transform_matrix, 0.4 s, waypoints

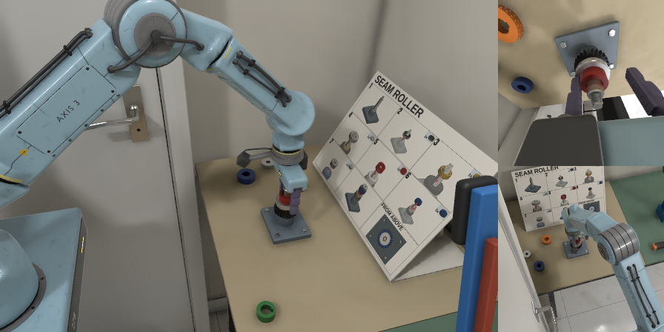R 628 141 94, 0 0 -100, 0 -100 0, 60. Base. Camera 384 -504 668, 20 78 -60, 97 -24 0
matrix: 1.000 0.000 0.000 0.628 0.000 -1.000 -0.003 0.141 0.000 0.003 -1.000 0.094; gripper: 0.060
base: 0.000 0.000 0.000

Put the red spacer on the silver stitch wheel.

matrix: 1.000 0.000 0.000 0.628 0.000 -1.000 -0.004 0.144 0.000 0.004 -1.000 0.097
